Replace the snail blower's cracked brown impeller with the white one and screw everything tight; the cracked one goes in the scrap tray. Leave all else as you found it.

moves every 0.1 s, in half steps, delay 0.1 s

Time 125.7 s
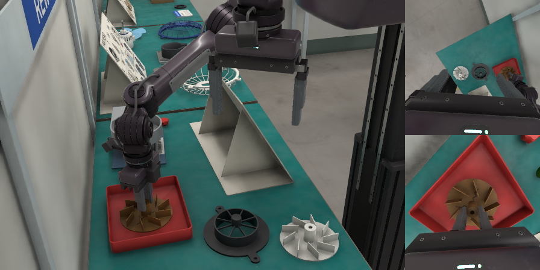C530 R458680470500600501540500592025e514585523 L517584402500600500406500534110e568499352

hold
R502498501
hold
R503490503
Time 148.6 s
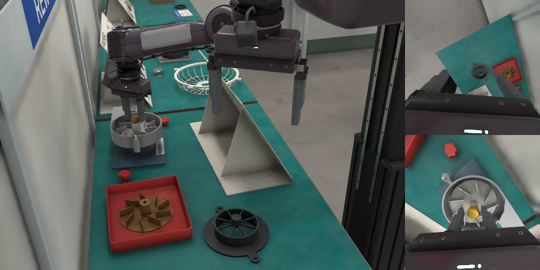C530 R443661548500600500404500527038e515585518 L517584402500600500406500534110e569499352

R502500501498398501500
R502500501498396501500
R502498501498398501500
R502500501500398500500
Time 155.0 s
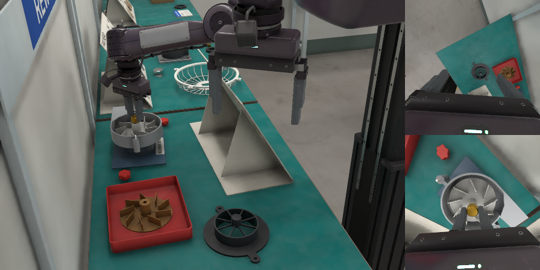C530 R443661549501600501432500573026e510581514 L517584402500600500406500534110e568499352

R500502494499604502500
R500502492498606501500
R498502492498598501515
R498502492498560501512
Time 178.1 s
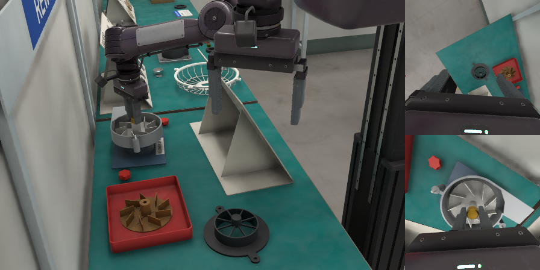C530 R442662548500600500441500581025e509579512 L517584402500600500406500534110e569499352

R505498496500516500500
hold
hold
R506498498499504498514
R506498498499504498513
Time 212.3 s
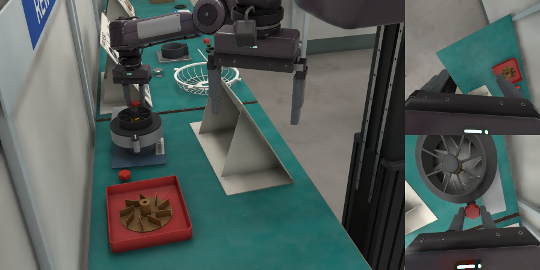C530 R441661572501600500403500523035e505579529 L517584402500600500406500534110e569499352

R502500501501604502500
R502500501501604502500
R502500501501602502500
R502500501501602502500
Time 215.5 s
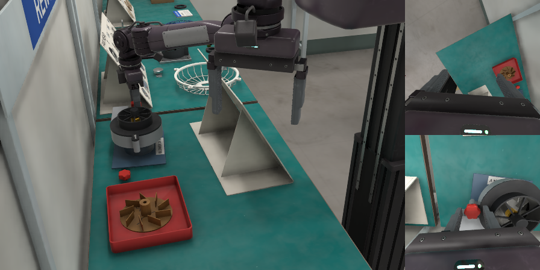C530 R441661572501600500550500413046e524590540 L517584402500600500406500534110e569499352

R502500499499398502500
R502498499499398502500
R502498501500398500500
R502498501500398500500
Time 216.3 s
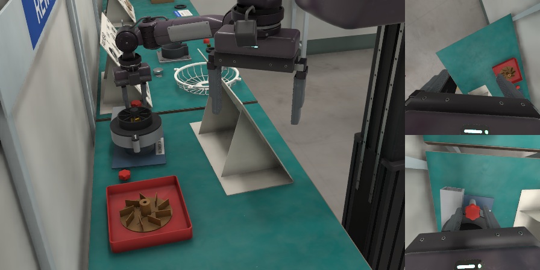C530 R440661572500600500591500541046e524589548 L517584402500600500406500534110e568499352

R502498501498398501500
R502498499498406501500
R502498499498442501500
hold
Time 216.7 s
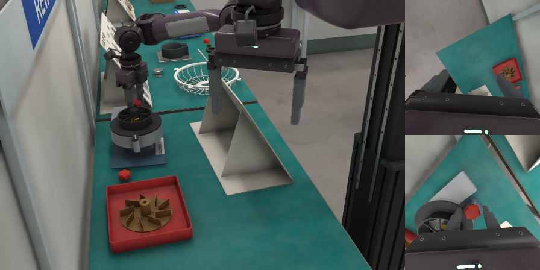C530 R441661572500600500532500595046e522586555 L517584402500600500406500534110e568499352

R502498499500498500500
R502496499500500500460
R502496499500502500460
R502498499501502502460
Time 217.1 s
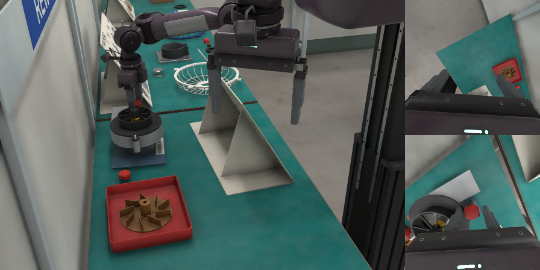C530 R441661572501600500529500596046e521586555 L517584402500600500406500534110e568499352

hold
R504498501500500500465
hold
hold
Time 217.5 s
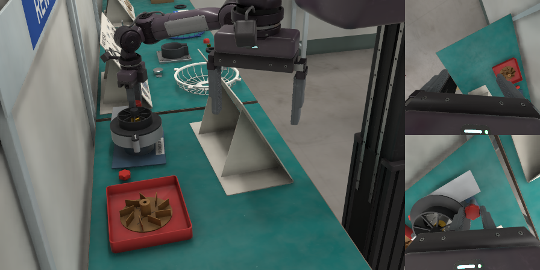C530 R440661572500600500529500596034e522586555 L517584402500600500406500534110e568499352

hold
R504498501500544500500
R502498501500590500500e507514469
R502500501500604500500
R502500501500604500500
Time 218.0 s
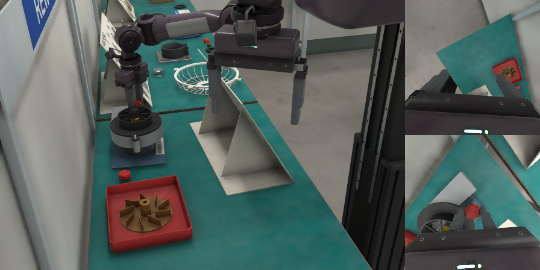C530 R441661572500600500566500575034e524588550 L517584402500600500406500534110e569499352

R502500501500606500500
R502500499499606498500
R504500499499604498500
R504500499500604500500
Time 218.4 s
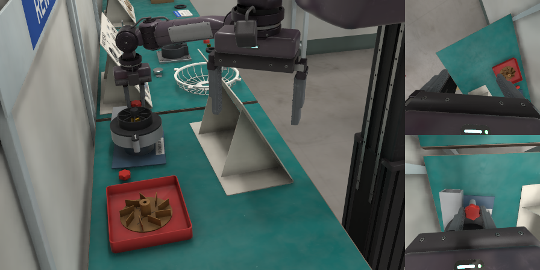C530 R441661572500600500600500504034e525590544 L517584402500600500406500534110e568499352

R504500499500604500500
R504500499499604498500
R504500499500604500500
R502500499500604500500
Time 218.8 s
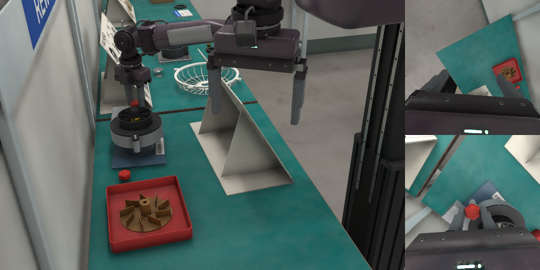C530 R441661572500600500572500431034e525591540 L517584402500600500406500534110e568499352

R502500499500604500500
R502500501498604501500e471490481
R502500501498604501500
R502500501500606500500
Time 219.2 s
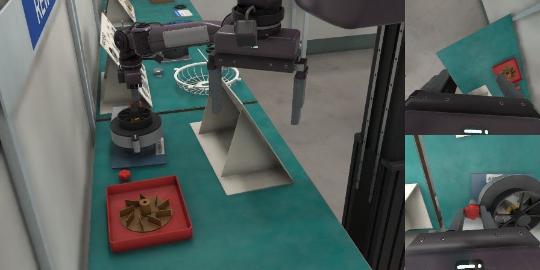C530 R441661572500600500511500401034e522590538 L517584402500600500406500534110e568499352

R502500501500606500500
R501500502498604501500
R501500502498604501500
R501500502500604500500
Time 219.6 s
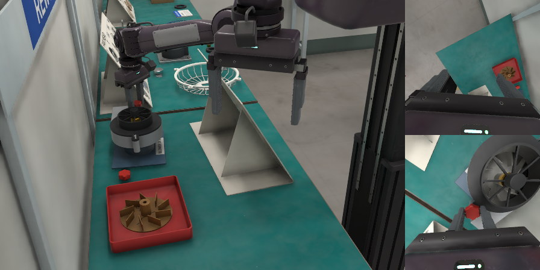C530 R441661572500600500436500423034e516587534 L517584402500600500406500534110e569499352

R501500502500604500500
R502498501500604500500
R502498501500604500500
R502498501500604500500
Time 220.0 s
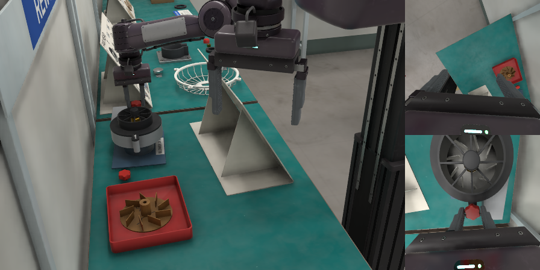C530 R441661572500600500400500502034e506580529 L517584402500600500406500534110e569499352

R502498501500604500500
R503498503500604500500
R504498501500604500500
R504500501500604500500
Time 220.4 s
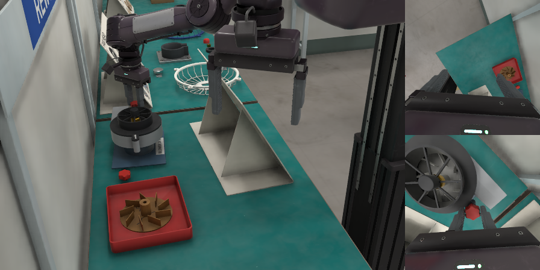C530 R440661572500600500432500573034e500574527 L517584402500600500406500534110e569499352

R504498501500604500500
R506498500500604500500
R506498500500606500500
R504500501500606500500
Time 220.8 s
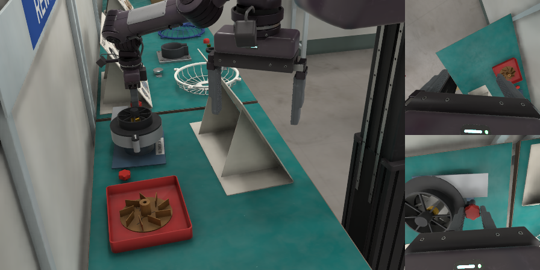C530 R440661572500600500505500600034e495569525 L517584402500600500406500534110e569499352

R504500501500604500500
R504500499500596500514
R504500499500560500511
R504500499500522500500
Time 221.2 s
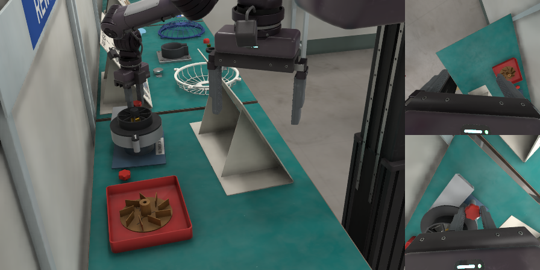C530 R441661572500600500567500575034e492566525 L517584402500600500406500534110e569499352

hold
hold
hold
R502496501500490500500
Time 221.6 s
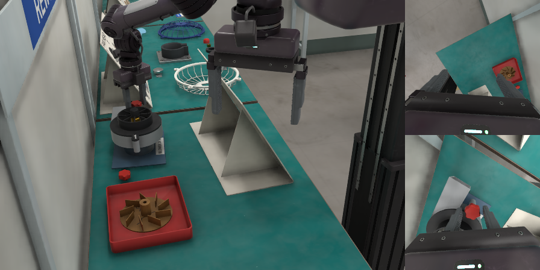C530 R441662572500600500574500568045e492565525 L517584402500600500406500534110e569499352

R502498501500454500500
R502500501500414500500
R502498501500396500500
R502498501500394500500
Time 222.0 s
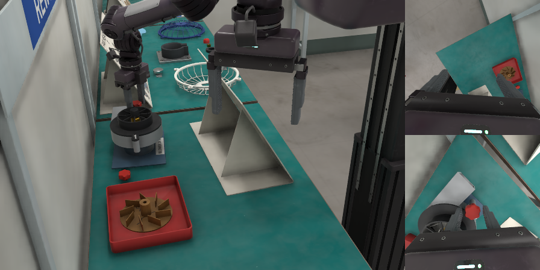C530 R441662572500600500547500589045e493567525 L517584402500600500406500534110e569499352

R502498501499394502500
R502500501499394502500e521526508
R502500499500394500500
R504498499500392500500
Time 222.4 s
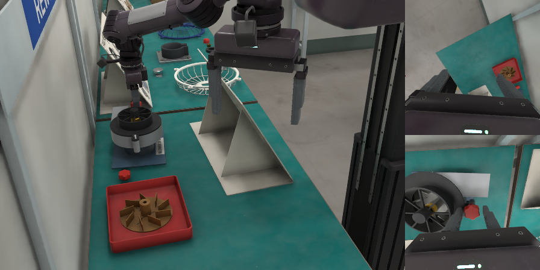C530 R441662572500600500459500591045e499574527 L517584402500600500406500534110e569499352

R504498499500392500500
R502500501500394500500
R501498502498394501500
R501498502498394501500
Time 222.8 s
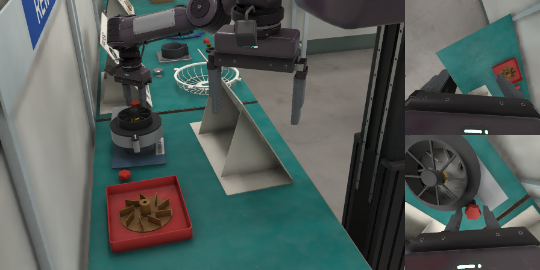C530 R441662572500600500405500532045e504579529 L517584402500600500406500534110e569499352

R502498499500394500500
R502498499501394502500e537528518
R502498501499394502500
R504498501500394500500
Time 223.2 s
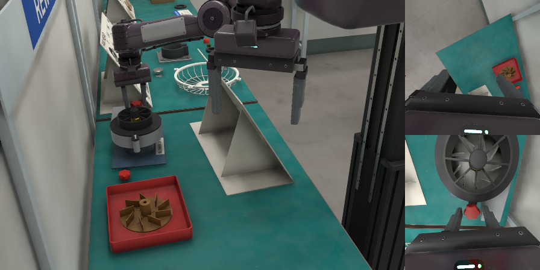C530 R440661572500600500408500462045e510583531 L517584402500600500406500534110e569499352

R502498499500394500500
R502500499498396501500
R500498500499396502500
R500498500501394502500
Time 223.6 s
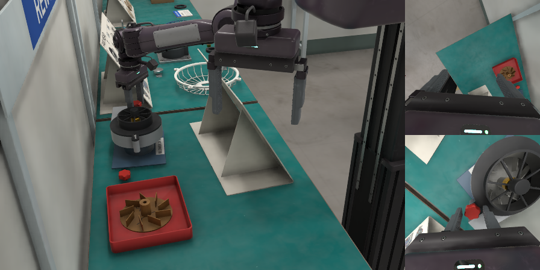C530 R440662572501600500474500403045e519589536 L517584402500600500406500534110e568499352

R502498499500394500500
R504498499498394501500
R504498501498394501500
R502498501501396502500
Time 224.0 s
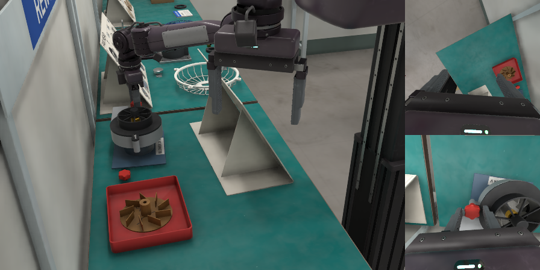C530 R440661571501600500553499415045e524590540 L517584402500600500406500534110e568499352

R502498501501396502500
R502498499498394501500
R502498501498394501500
R502500499498394501500
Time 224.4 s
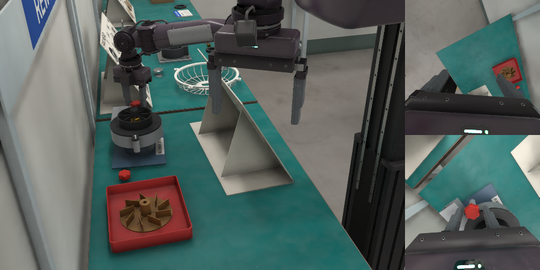C530 R441661572500600500598500479045e525590544 L517584402500600500406500534110e568499352

R502500499500394500500e493494519
R502498499500394500500
R502498499498394501500
R502496501498394501500
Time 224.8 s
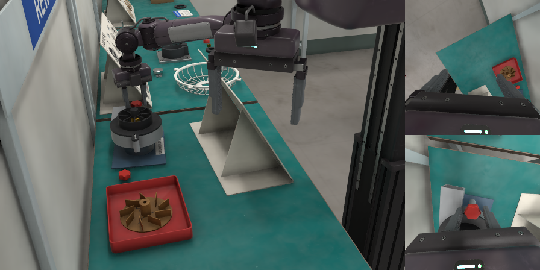C530 R441662572501600501587499548045e524589548 L517584402500600500406500534110e568499352

R504498501498394501500
R502498499498394501500
R502498499500396500500e483478532
R502498499500402500500
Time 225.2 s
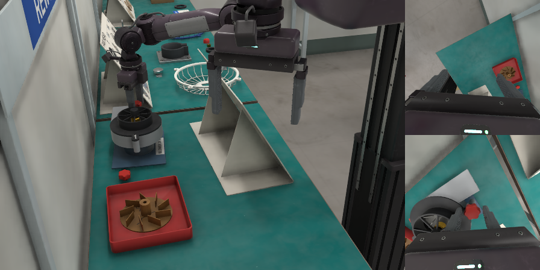C530 R441661572500600500515500599045e521584557 L517584402500600500406500534110e569499352

R504498499498440501500
R502496501498480501500
R504498499
R502498499500502500460
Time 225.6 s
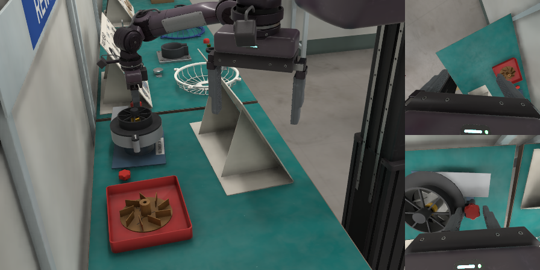C530 R441662572500600500477500597045e520582560 L517584402500600500406500534110e568499352

R502498499500502500460
R502498499500500500460
hold
R502496499501500502460
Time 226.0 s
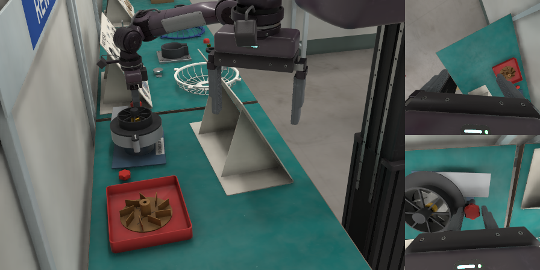C530 R441662572501600500477500597034e519582560 L517584402500600500406500534110e568499352

hold
hold
hold
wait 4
R502496499500546500500
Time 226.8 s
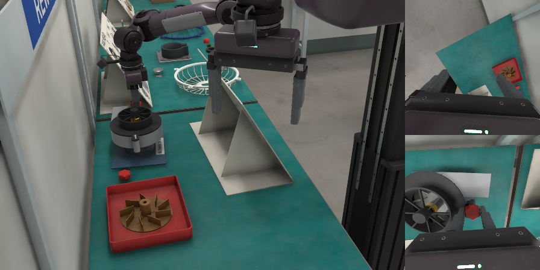C530 R441662572500600500478500597033e520583560 L517584402500600500406500534110e569499352

R502496499500592500500e509520466
R502498499500608500500
R502498499500608500500
R500498500500606500500
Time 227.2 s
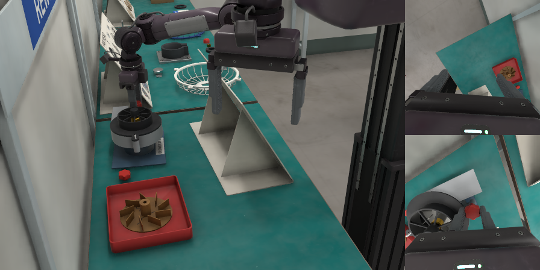C530 R441662572500600500541500591033e523587553 L517584402500600500406500534110e569499352

R501498502500606500500
R500498500500608500500
R500498500500608500500
R501496502500606500500
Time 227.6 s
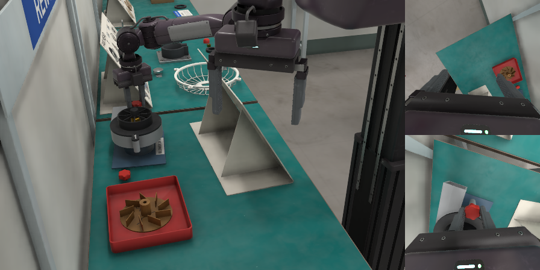C530 R441662572500600500595500532033e525590547 L517584402500600500406500534110e568499352

R501496502500606500500
R502496501500606500500
R502496501500608500500
R502498499500608500500e485496477
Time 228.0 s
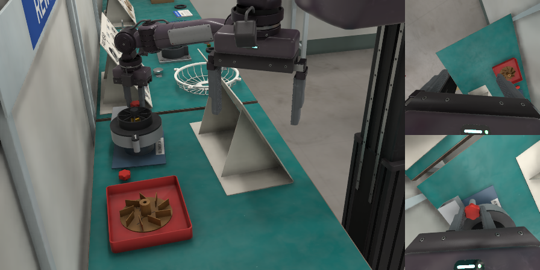C530 R440662572500600500588500453033e525591542 L517584402500600500406500534110e569499352

R502498499500606500500
R502498499500606500500
R504498499500606500500
R504498501500608500500
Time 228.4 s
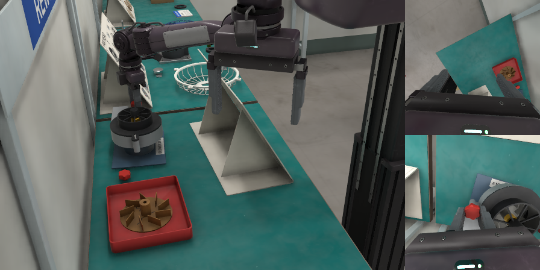C530 R440662572500600500536500407033e523590539 L517584402500600500406500534110e568499352

R504498501500608500500
R504498501500606500500
R504496499500606500500
R504496499500606500500e456476480
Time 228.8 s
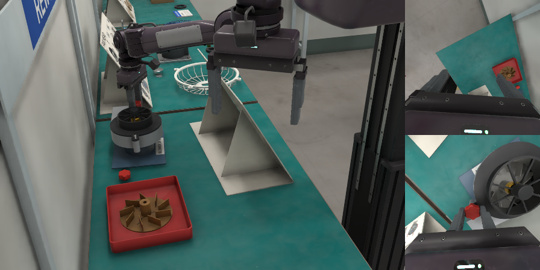C530 R440662572500600500456500410033e518588535 L517584402500600500406500534110e569499352

R504496499500608500500
R504496499500608500500
R502498499500606500500
R502498499500606500500
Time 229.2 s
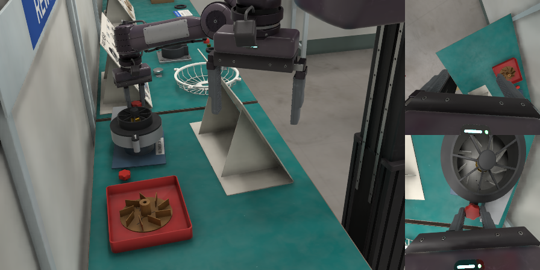C530 R440662572500600500402500481033e507581530 L517584402500600500406500534110e569499352

R502498499500606500500
R504498499500606500500
R504498499501608502500
R504498501501608502500
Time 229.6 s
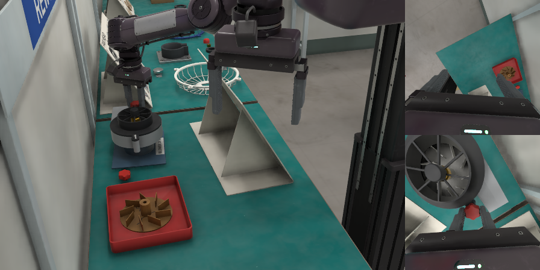C530 R441662572500600500419500558033e501575527 L517584402500600500406500534110e569499352

R502498501500608500500
R502498501500610500500
R502498501500610500500
R501498502500612500500
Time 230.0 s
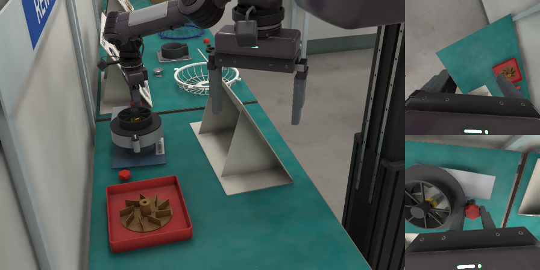C530 R441662572500600500475500597033e497571527 L517584402500600500406500534110e569499352

R502498499500608500500
R502498501500570500500
R502496501500528500500
hold
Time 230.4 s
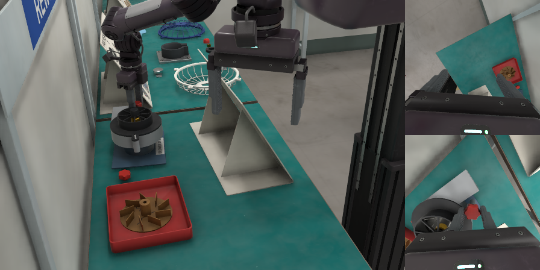C530 R441662572500600500540500591035e494567526 L517584402500600500406500534110e569499352

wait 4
R503494503
hold
hold
R502494501500502500514
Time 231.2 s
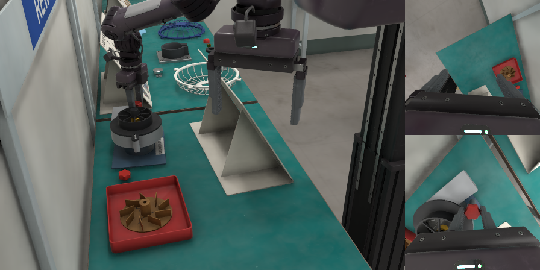C530 R441662572500600500543500590035e494567526 L517584402500600500406500534110e569499352

R502494501500502500511
hold
hold
hold
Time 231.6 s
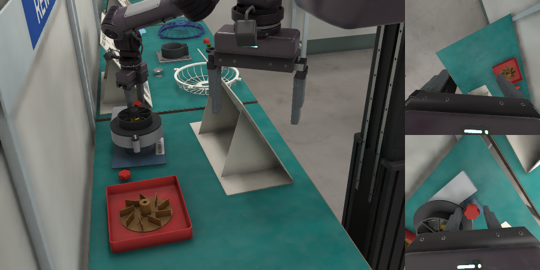C530 R441661572500600500544500590049e493567526 L517584402500600500406500534110e569499352

R502500499
hold
hold
hold
hold
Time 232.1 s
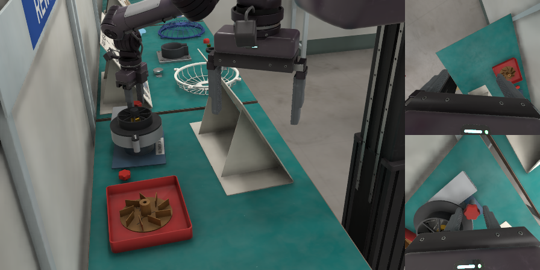C530 R441662572500600500544500590046e493567526 L517584402500600500406500534110e569499352

R504488499501478502500
R502470499501440502500
R499460498500412508500
R497464497500398521500e534536469
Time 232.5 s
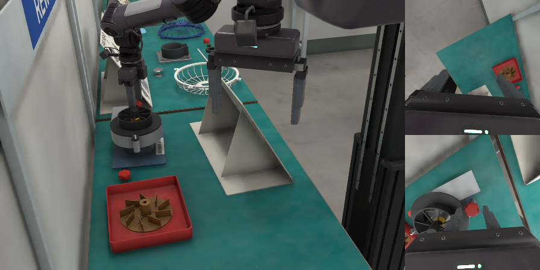C530 R440656572497600500506500600046e495569523 L517584402500600500406500534110e569499352

R498470492502394529500e545544468
R498470486506394525500e545540476
R497470482512394519500
R497474478516394512500
